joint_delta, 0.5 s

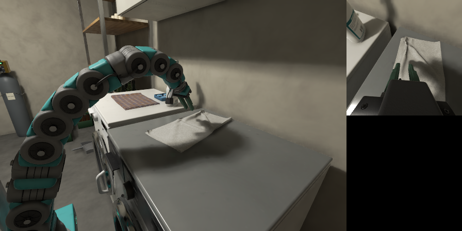R joints 5 7 1 11 14 26 -23, 695 6 921, 60 19 -77, 32 -95 1, 23. Torso joints 214. Camera 233 -537 1155, 53 77 -37, 83 -56 2

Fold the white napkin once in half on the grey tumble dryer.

R490465539524479540334491
